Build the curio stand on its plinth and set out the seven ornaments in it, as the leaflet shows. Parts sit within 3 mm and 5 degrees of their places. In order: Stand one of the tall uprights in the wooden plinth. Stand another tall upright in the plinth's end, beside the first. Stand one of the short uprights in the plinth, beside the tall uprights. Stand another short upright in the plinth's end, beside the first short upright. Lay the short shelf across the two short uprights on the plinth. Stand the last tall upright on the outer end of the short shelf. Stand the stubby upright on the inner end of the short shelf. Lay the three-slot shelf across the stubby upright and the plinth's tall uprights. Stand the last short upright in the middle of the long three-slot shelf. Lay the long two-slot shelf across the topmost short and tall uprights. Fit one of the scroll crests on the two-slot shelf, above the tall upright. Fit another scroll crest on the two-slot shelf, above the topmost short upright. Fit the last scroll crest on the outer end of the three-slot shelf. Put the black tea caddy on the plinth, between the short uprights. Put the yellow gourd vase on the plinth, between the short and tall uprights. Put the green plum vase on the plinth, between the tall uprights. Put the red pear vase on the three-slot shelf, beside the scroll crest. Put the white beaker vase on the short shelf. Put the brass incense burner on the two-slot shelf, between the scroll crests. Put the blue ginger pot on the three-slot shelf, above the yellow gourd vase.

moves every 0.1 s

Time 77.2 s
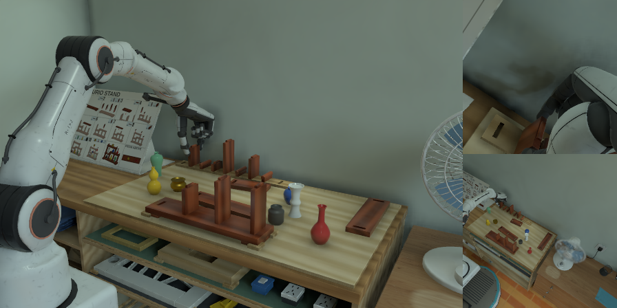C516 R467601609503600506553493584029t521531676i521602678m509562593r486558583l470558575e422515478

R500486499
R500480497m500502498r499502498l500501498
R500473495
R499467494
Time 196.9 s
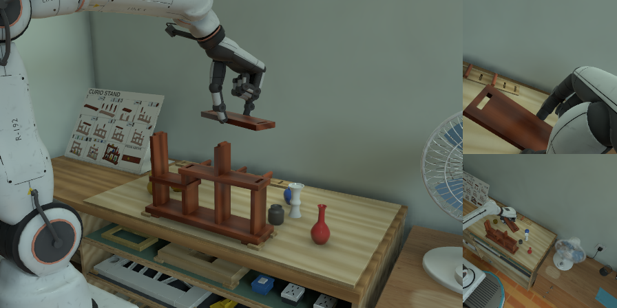C516 R502549504502600501577498563033t522530676i522604678m509564589r486561579l469560572e416493399

R462497491500487502500
R461496490500487502500
R462496491499487501500
R464498491499487501500
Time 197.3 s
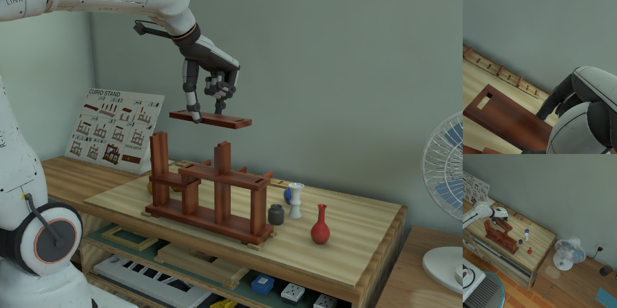C516 R485548500502600501563498578033t522530676i522604678m509564589r486561579l469560572e409495388

R467501492500488502500
R472505492500490502500
R482510494500494502500
R492514496
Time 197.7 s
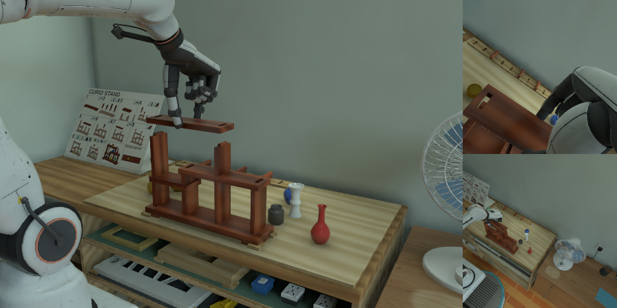C516 R475552497501600502553498585033t522530676i522604678m509564589r486561579l469560572e405497380

R498514498
R500510499
hold
R500501499
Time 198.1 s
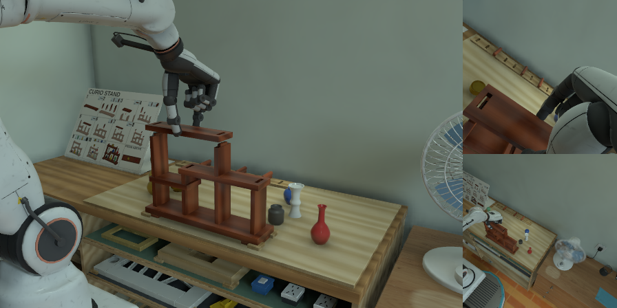C516 R474556497500600501553499585033t522530676i522604678m509564589r486561579l469560572e404497380

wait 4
R501499500
R502499500
hold
hold
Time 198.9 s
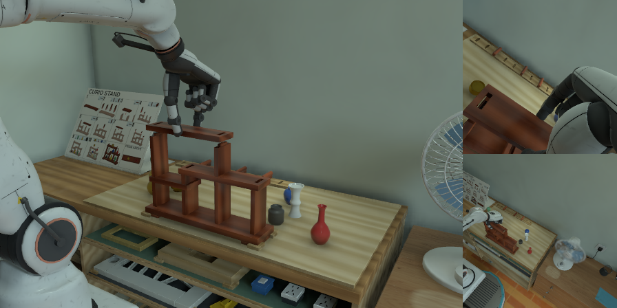C516 R475556497500600501553499585033t522530676i522604678m509564589r486561579l469560572e404497380

R500499500
hold
R500500499500500499500
R501503498501500498500
R501504498
R501504498501500500500
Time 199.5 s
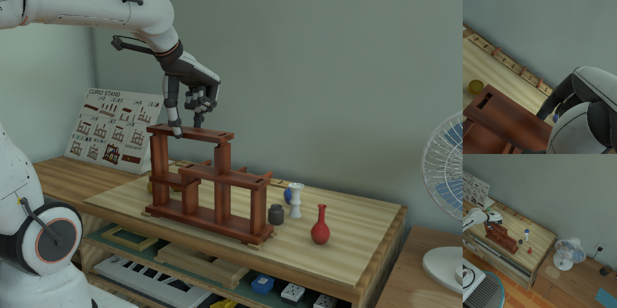C516 R475557497502600502553497585033t522530676i522604678m509564589r486561579l469560572e404498379

R501502500
R501501500
R501502500
R500503499
